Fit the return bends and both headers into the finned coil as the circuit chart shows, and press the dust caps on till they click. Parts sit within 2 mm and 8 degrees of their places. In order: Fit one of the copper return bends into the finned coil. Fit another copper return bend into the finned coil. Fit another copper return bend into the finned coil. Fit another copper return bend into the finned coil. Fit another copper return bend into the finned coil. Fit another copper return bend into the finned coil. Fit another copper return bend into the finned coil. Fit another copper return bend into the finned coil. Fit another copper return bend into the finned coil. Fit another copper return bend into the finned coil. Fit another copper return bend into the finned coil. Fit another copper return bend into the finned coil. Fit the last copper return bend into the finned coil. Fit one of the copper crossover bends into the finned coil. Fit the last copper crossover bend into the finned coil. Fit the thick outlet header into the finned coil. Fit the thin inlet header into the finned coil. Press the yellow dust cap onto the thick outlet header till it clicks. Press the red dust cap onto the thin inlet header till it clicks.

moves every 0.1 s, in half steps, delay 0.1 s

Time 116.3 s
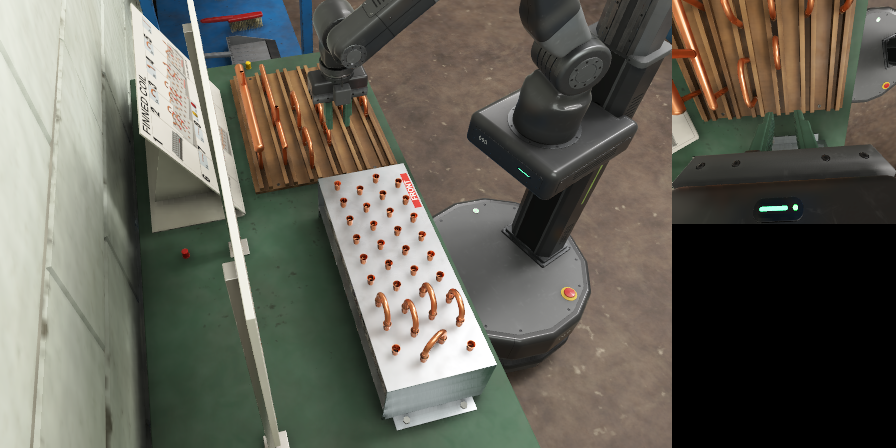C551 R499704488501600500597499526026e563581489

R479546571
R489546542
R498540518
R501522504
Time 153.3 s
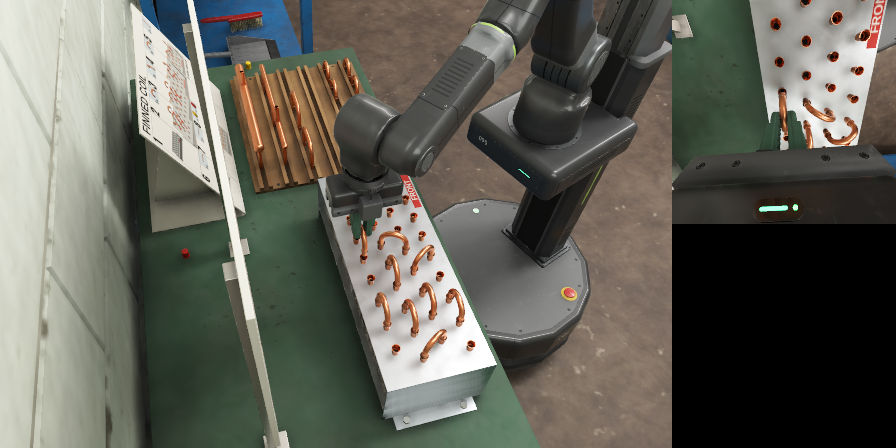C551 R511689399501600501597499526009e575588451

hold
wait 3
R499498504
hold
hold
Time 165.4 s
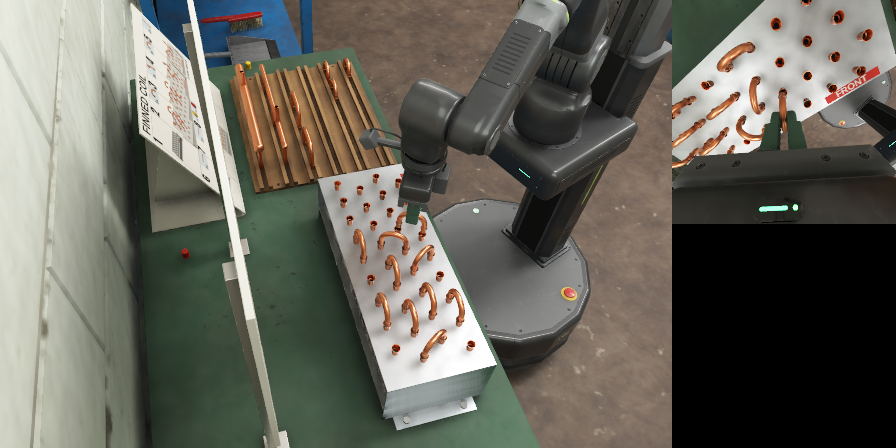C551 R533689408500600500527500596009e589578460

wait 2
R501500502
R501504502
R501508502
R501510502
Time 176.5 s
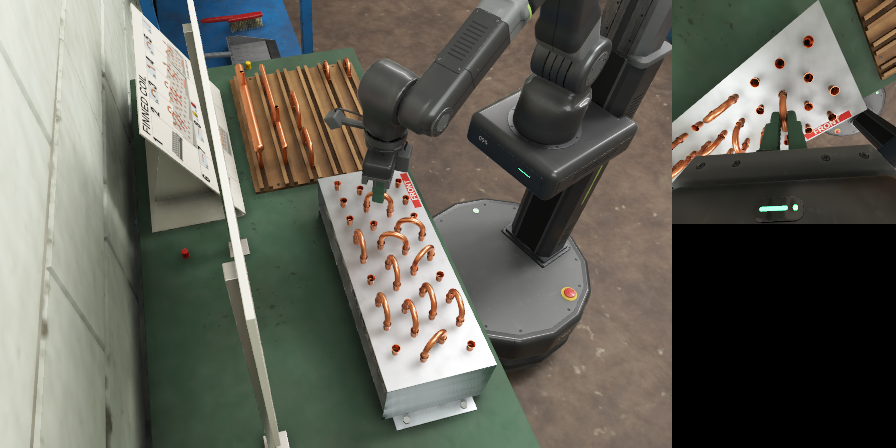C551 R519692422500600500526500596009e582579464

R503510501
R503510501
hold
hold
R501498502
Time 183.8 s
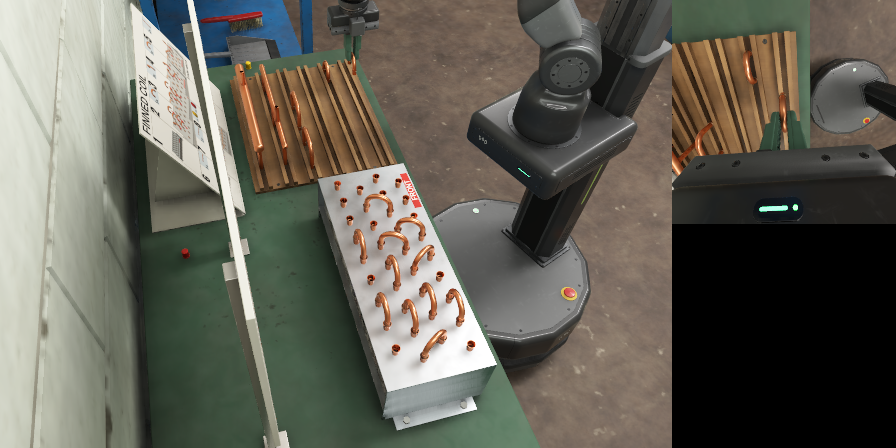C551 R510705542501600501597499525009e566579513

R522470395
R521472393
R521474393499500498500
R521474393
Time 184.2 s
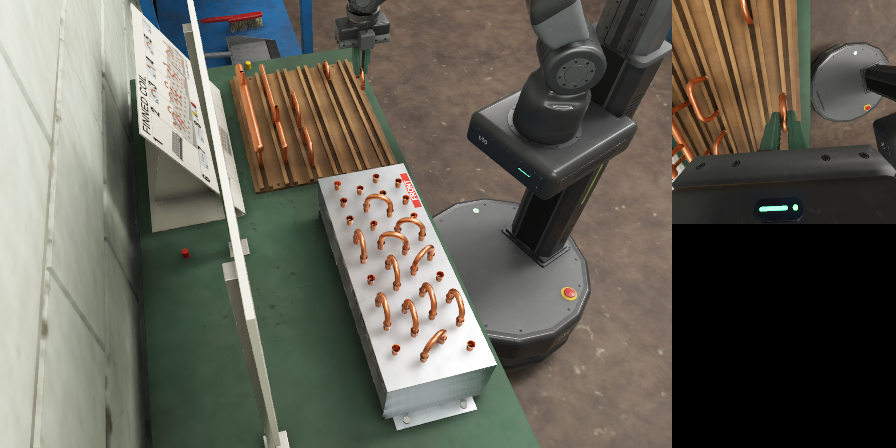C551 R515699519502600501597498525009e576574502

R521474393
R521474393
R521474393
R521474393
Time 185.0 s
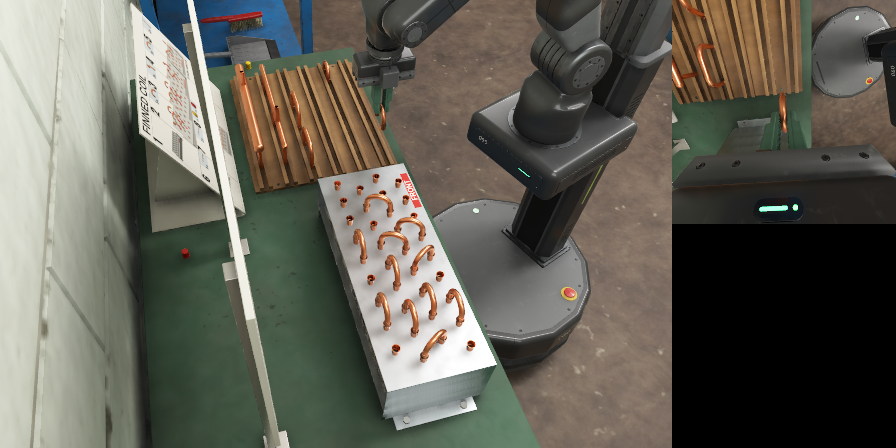C551 R523688473502600501597498525009e591569488

R521476391498500501500
R521478391
R521480391
R520484395498500501500
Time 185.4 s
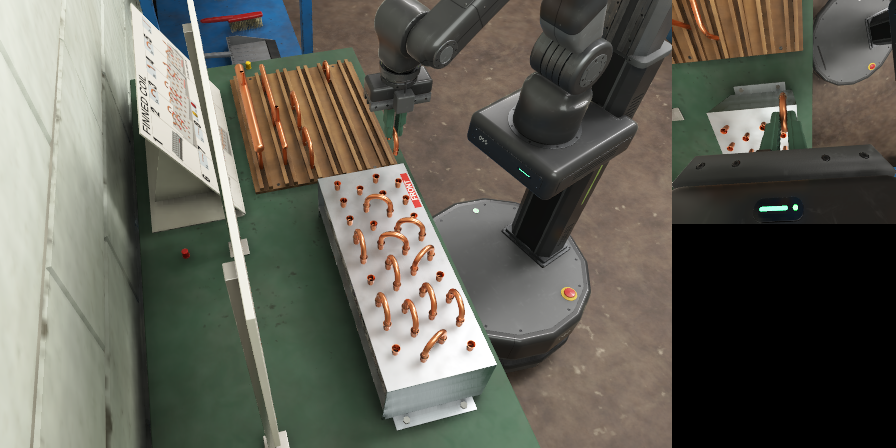C551 R527684453501600501597499525009e593569484

R518498407
R516512424498500501500
R509526454
R503534480498500501500
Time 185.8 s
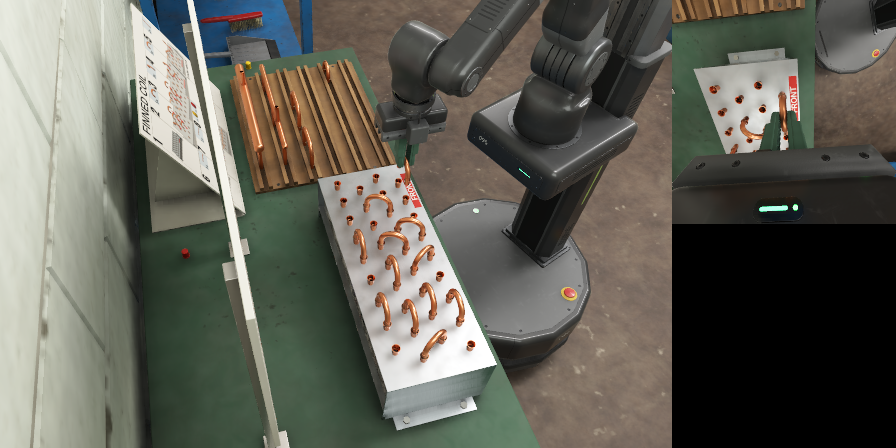C551 R531685435501600501597499525009e593571476

R501524496
hold
hold
hold
hold
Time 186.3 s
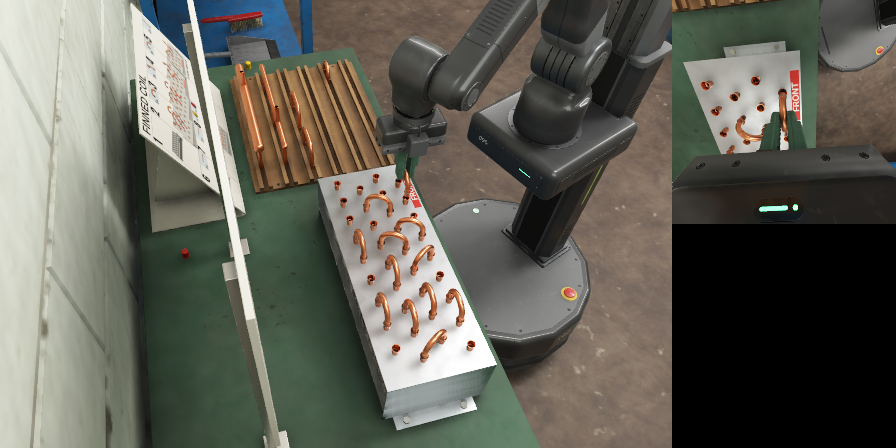C551 R531689433500600500597500525009e591572473

hold
R501498504
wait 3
R501502502
R501506502
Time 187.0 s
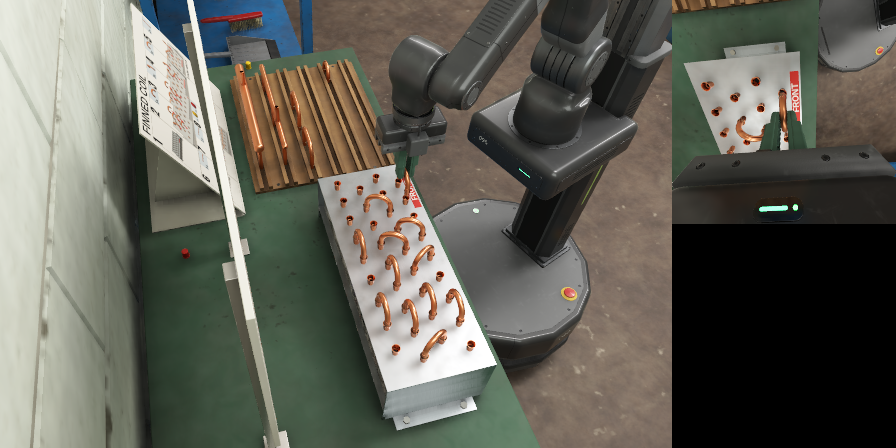C551 R531689434500600500597500525009e591572473

R501510502
R502510499
R502510499
R503510501
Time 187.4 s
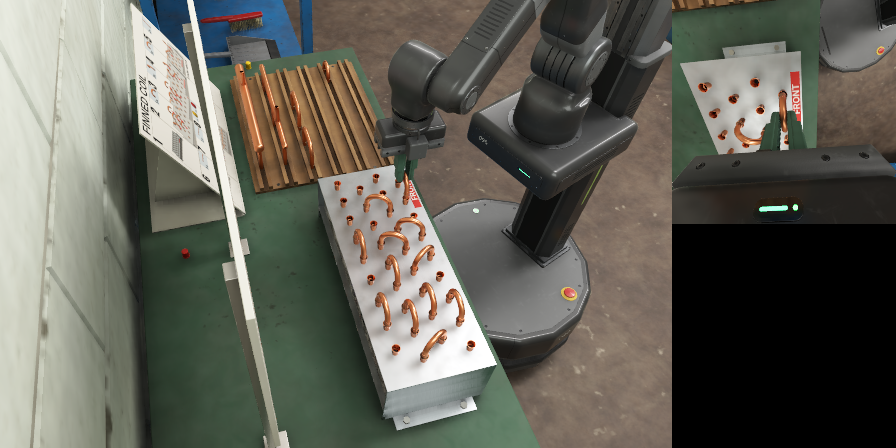C551 R531691434500600500597500525009e590573472

R501510504
R501510502
R501508502
hold
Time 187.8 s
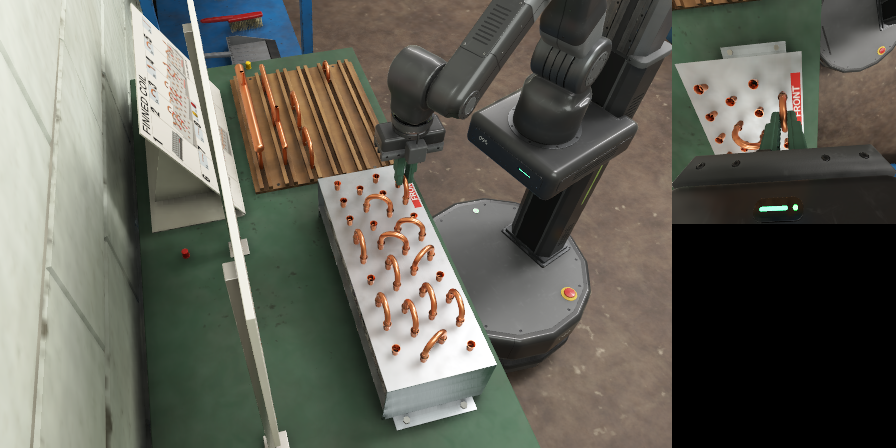C551 R531693434500600500597500525009e589573471

hold
R501498502
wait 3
R501500502500500500517
hold
hold
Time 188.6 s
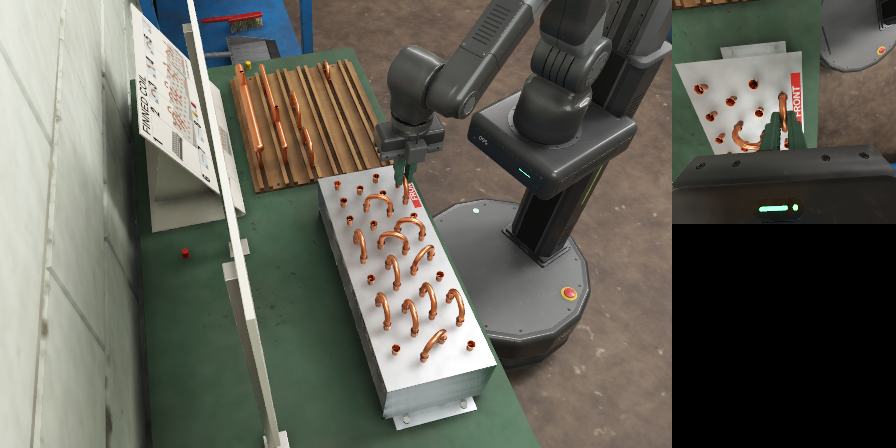C551 R531693434501600500597499525009e589573471

hold
R503492501
R501476502
R498464511
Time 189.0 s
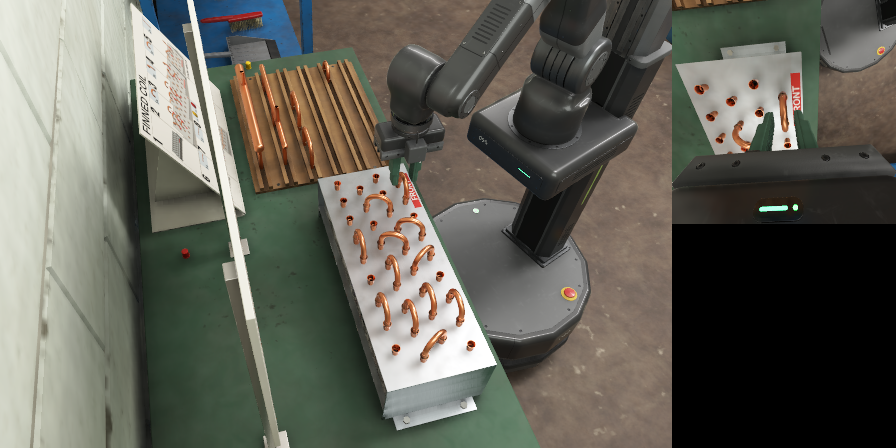C551 R531692434501600500597499525026e589573471

R493464534
R485472558
R476490583
R470504600
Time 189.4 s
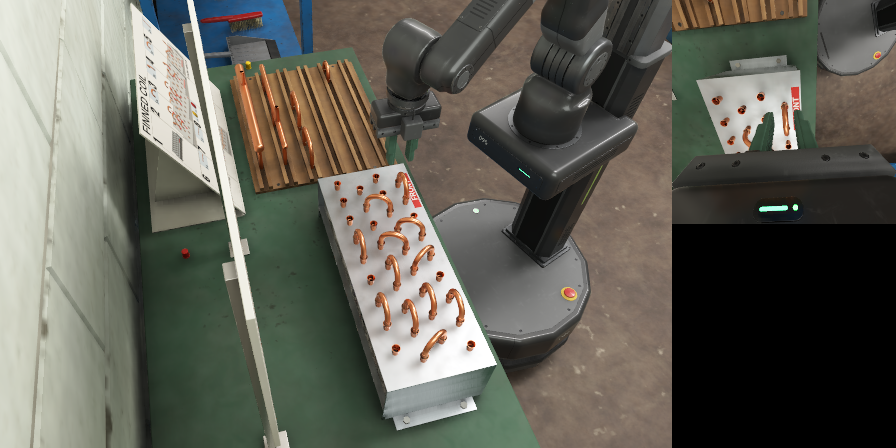C551 R527686445501600500597499525026e592570479

R469510604
R469512604502500499500
R469514604
R469516604
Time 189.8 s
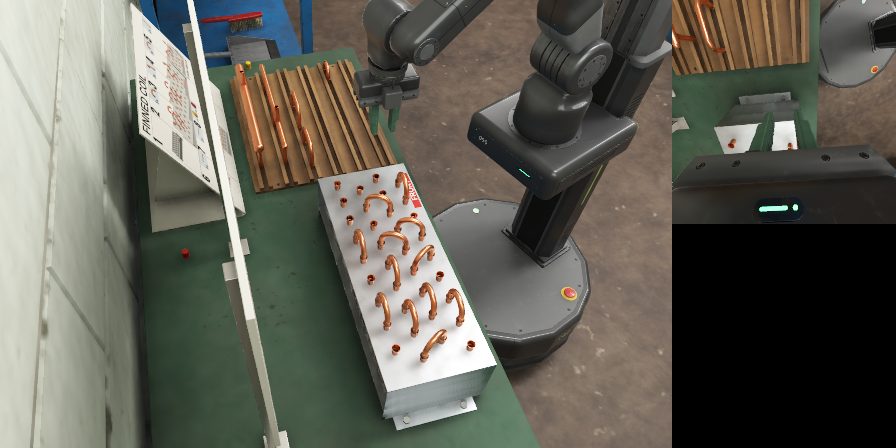C551 R520689468501600500597499525026e588570486

R471518604500500500500
R471518604
R469518604
R469518604
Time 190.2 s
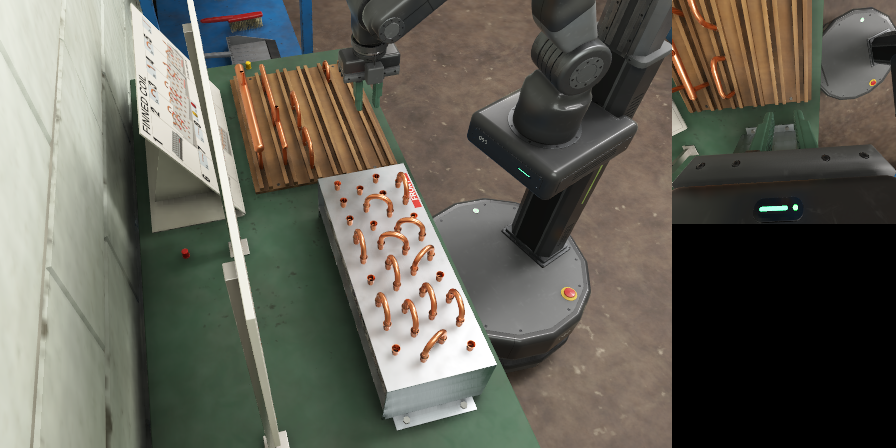C551 R514693490502600499597499525026e582572492

R471520604
R471520604
R469518604
R468518602
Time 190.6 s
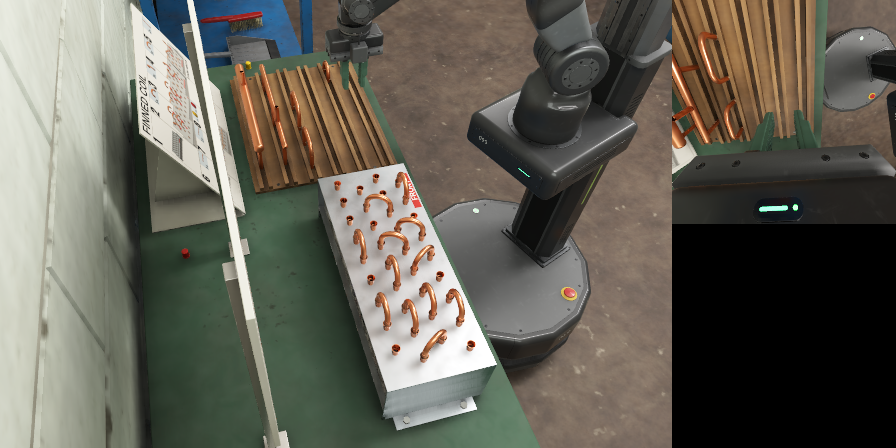C551 R508697509502600499597498525026e575574498

R470518602
R470520602
R470522602
R472524601
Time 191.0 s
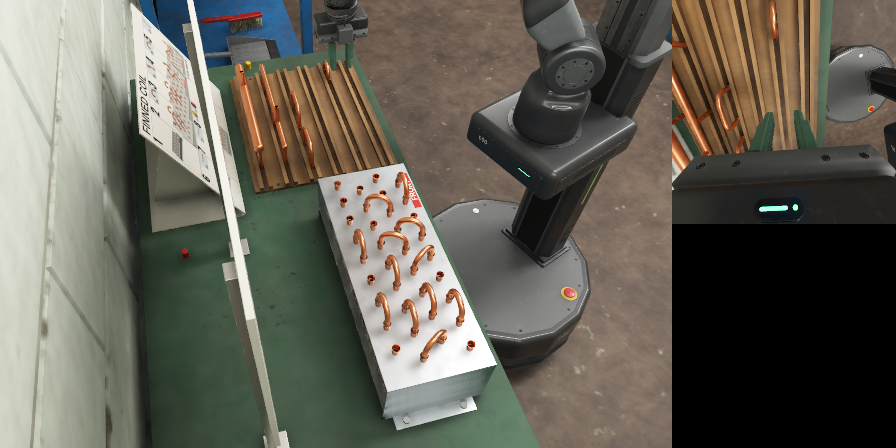C551 R501702534502600500597498525026e563580510

R472526601
R473530597501500504500
R477538585
R484544563
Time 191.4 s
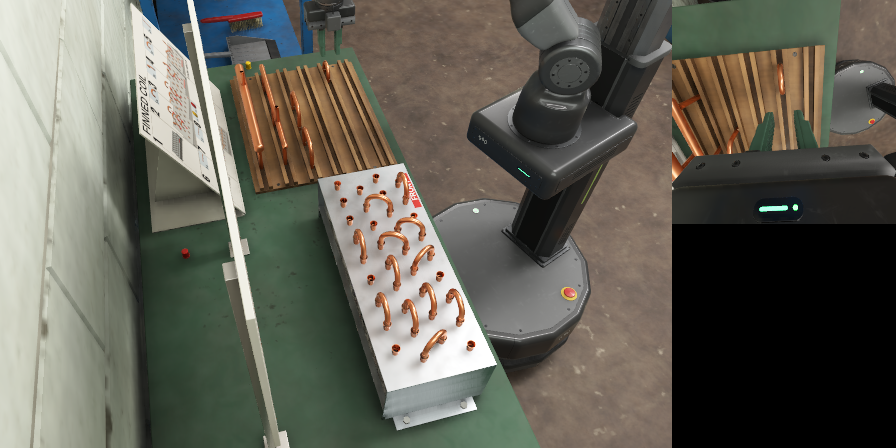C551 R495707553501600500597500525026e557586518

R492546532
R498536511
R501518502
hold
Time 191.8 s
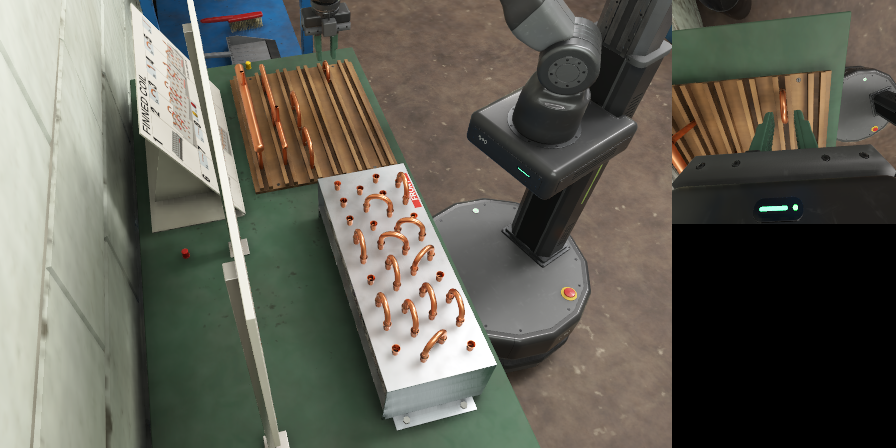C551 R493716560500600500597500525026e550593525

hold
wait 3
R503498497
hold
hold
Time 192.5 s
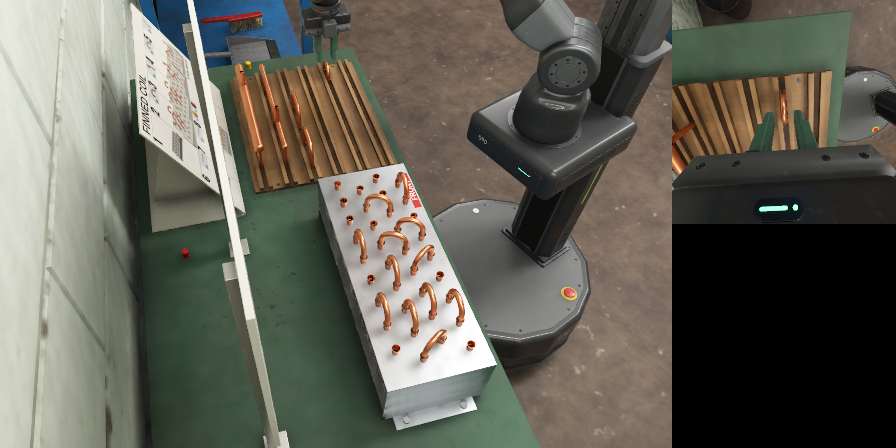C551 R493716559500600500597500525026e550593524

hold
R502508499
R502520499
R502524499
R502522499500500500474
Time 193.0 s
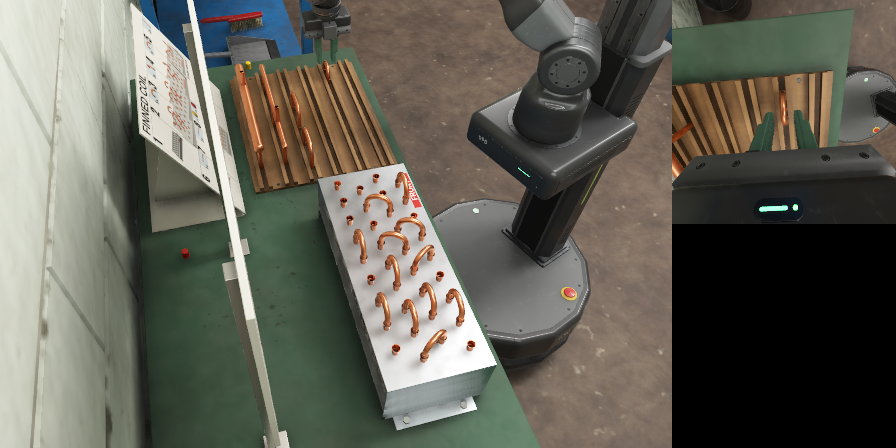C551 R493719559500600500597500525026e548594525

R502514499
R502508499
hold
hold
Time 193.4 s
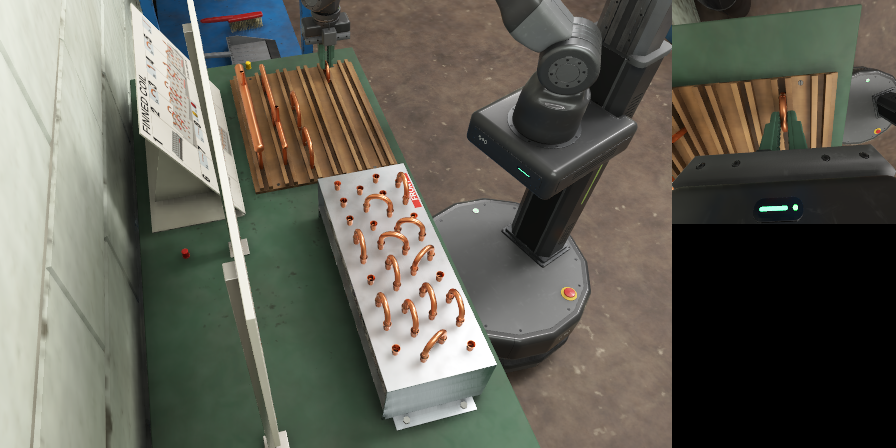C551 R493722559500600500597500525009e547595525

hold
hold
R504484499
R502464495
R504444475500504500500
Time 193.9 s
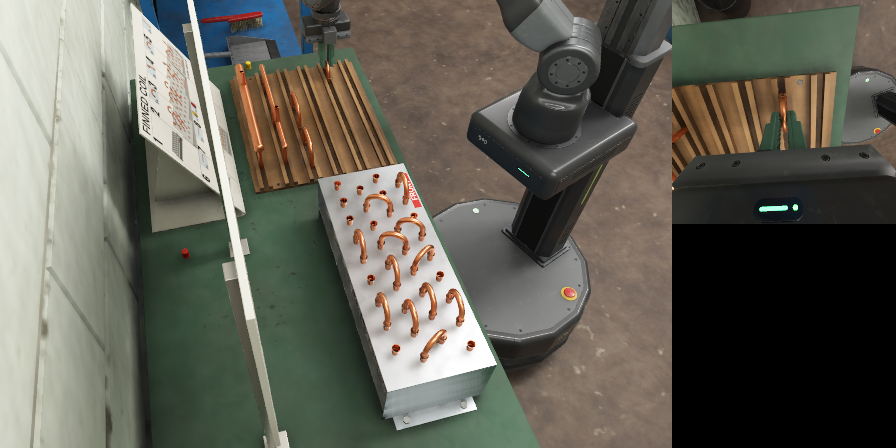C551 R494720559500600500597500525009e548595525

R507436453500510500500
R510444426500518500500
R511456405499522498500
R512464396499524498500
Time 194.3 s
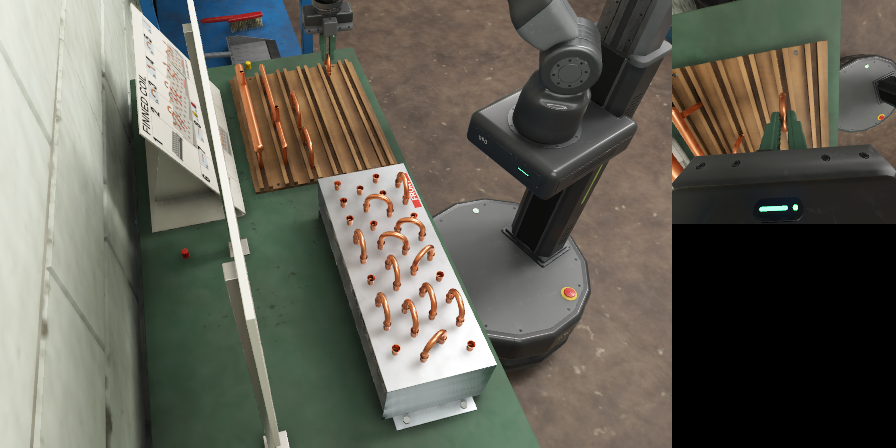C551 R495707544501600500599499514009e556585515

R511466394499524498500
R513470393499524498500
R515472393500524500500
R513472393500526500500
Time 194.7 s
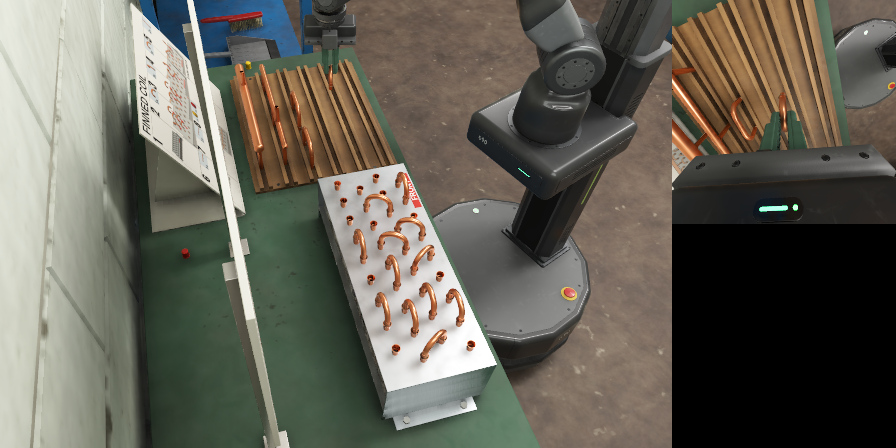C551 R497701525501600501600499498009e561581506

R513472393499526498500
R513474393499524498500
R515474393498524501500
R515472393498524501500
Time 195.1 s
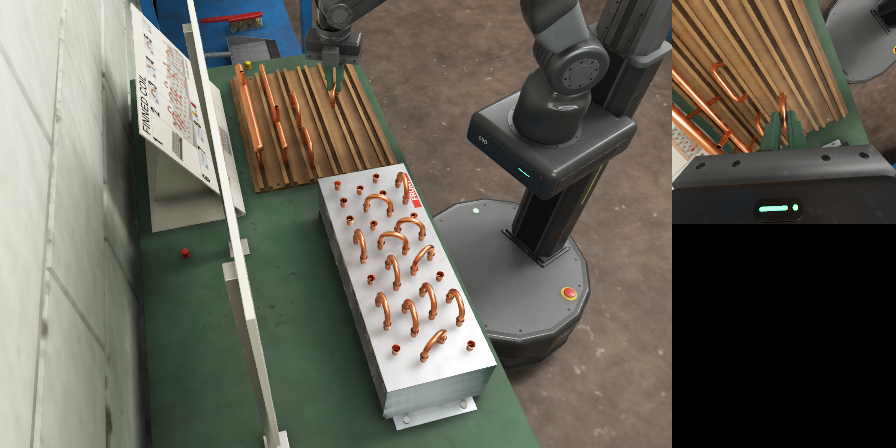C551 R500695499502600501597498477009e570577494

R513472393500524500500
R513474393500524500500
R513474393498524501500
R513472393498526501500
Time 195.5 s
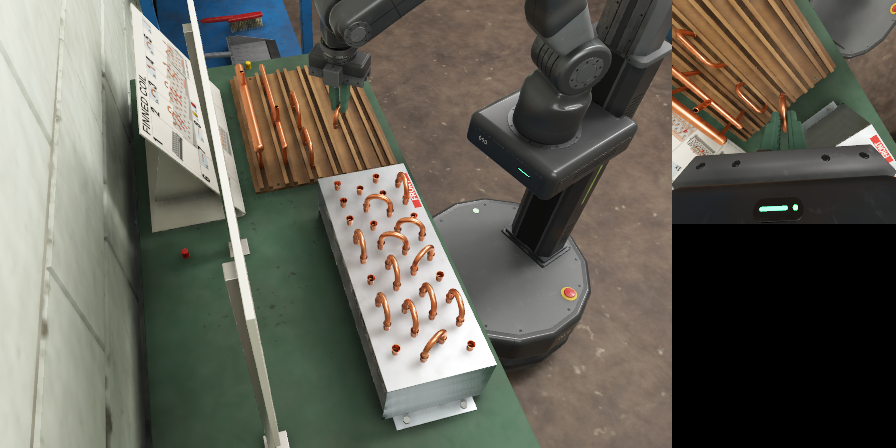C551 R502690478502600501592499462009e574576487

R513474393500526500500
R513476393500524500500
R513478393498524501500
R515480393498526501500
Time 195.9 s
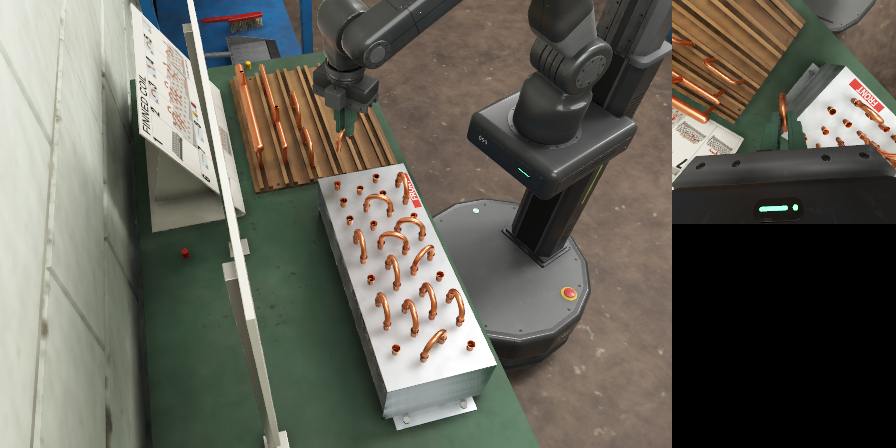C551 R504685455501600501583499445009e577575479

R514484395498524501500
R513496411501520502500
R511512428499518503500
R508526457498512501500
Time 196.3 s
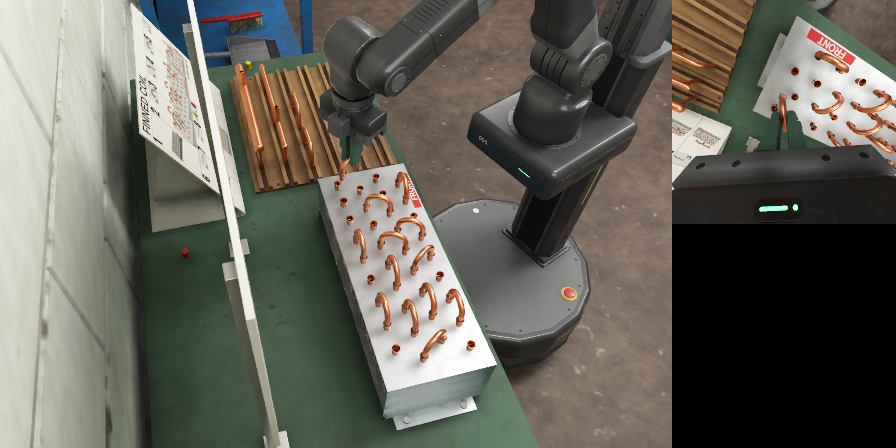C551 R507683434500600501573501432009e578577471

R505532483
R501522497
hold
hold
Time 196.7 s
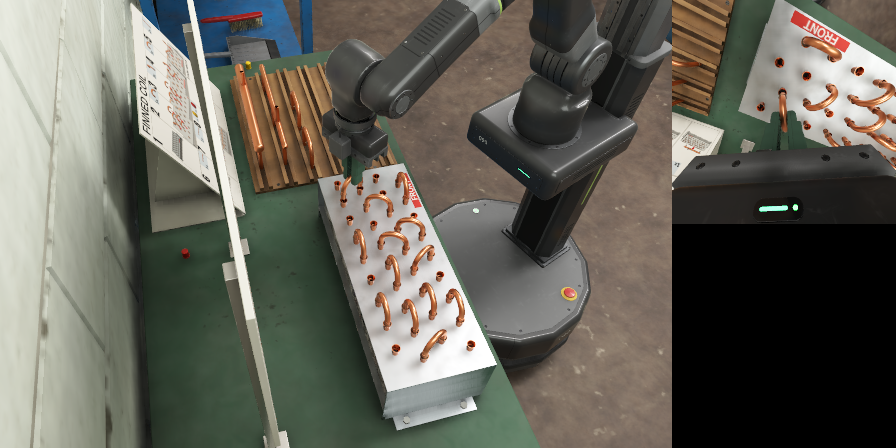C551 R507689430500600500570500429009e576580466

hold
R503500501
hold
R503504501
R501506502
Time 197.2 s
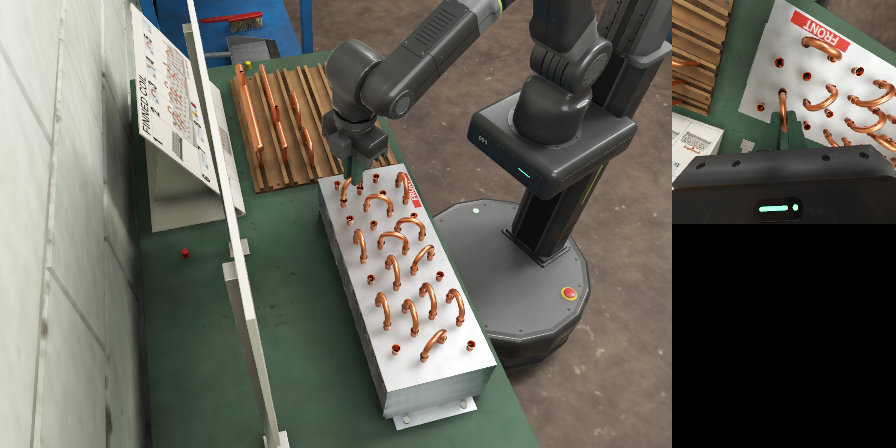C551 R507689430500600500570500429009e576580466

R501510502
R501510502
R503510501
R503508501
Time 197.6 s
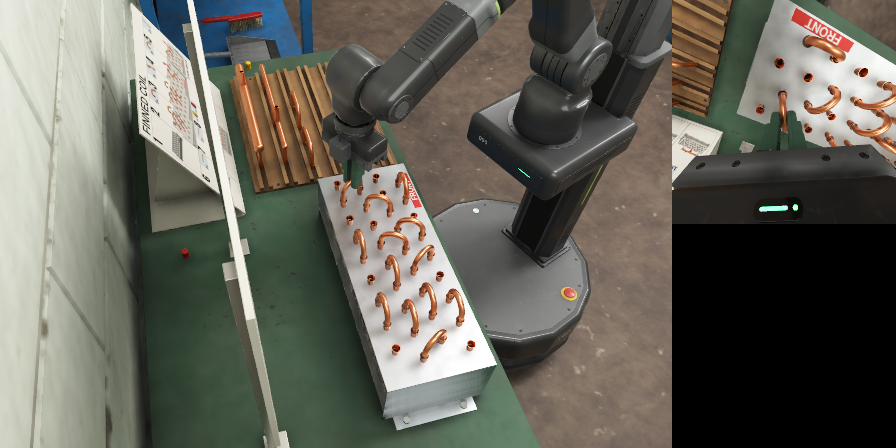C551 R507691430500600500570500429009e575581466

R500510500
R500508500
R500504500
hold
